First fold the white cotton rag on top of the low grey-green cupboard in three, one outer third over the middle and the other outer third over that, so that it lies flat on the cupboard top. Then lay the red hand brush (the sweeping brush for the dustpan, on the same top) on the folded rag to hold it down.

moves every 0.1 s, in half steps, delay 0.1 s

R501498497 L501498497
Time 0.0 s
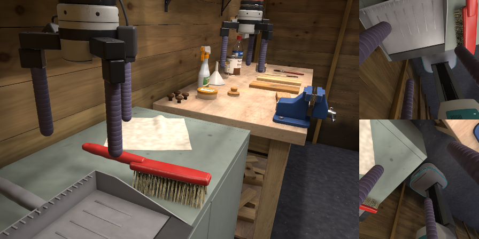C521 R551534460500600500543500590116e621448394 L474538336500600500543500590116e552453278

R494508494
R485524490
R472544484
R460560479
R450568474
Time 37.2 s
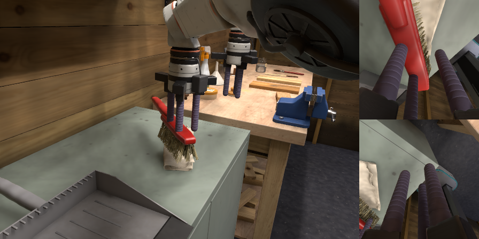C521 R545556458500600500554500584030e613453398 L504563400500600500594500533052e532492305

L507498540503534501500
L506498538503534501500
L505500529501526502500
L505498520501518502500
L502496508
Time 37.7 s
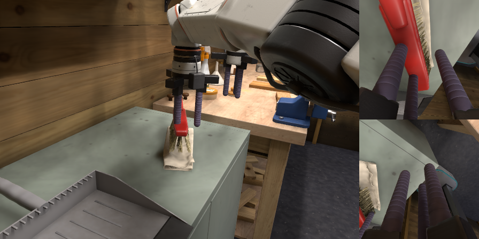C521 R545556458500600500554500584030e613453397 L506564411500600499600500502052e540502319

hold
hold
hold
hold
hold
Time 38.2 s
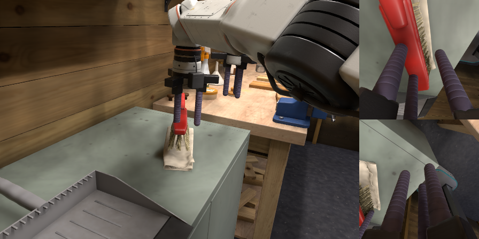C521 R545556458500600500554500584030e613453397 L506564413500600500600500498052e541504320

L504498495
hold
L503496494
hold
L502496496
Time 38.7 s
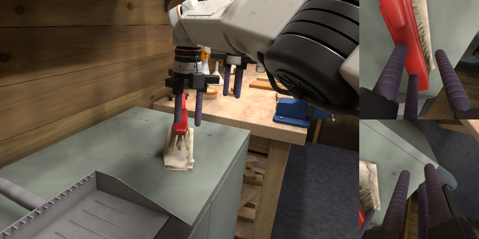C521 R545556458500600500554500584030e613453398 L506564413500600500600500498052e541503320

hold
L502504496
L504516495
L501524495e491524501
L500522496e494524501
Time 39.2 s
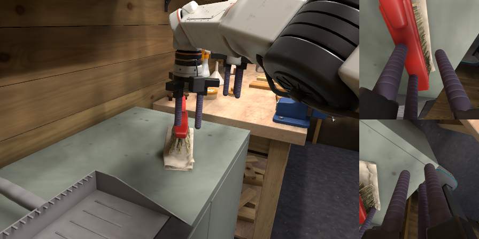C521 R545556458500600500554500584030e613453398 L506567413500600500600500498052e541504320

L501518495
L502514496
L502508496
hold
hold
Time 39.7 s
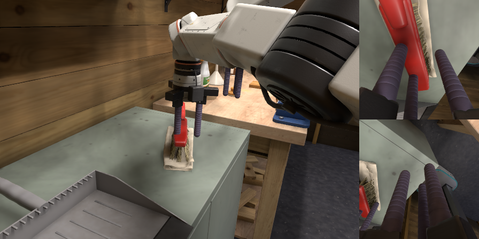C521 R545556458500600500554500584030e613453397 L506572413500600500600500498052e539507319

hold
hold
L502498496502500499523
hold
hold
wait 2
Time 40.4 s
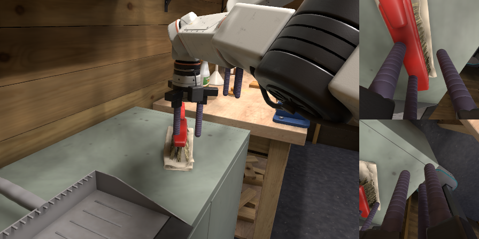C521 R545556458500600500554500584030e613453398 L506572413500600500600500498069e538507319

hold
hold
L501486495
L501466495
L504448495
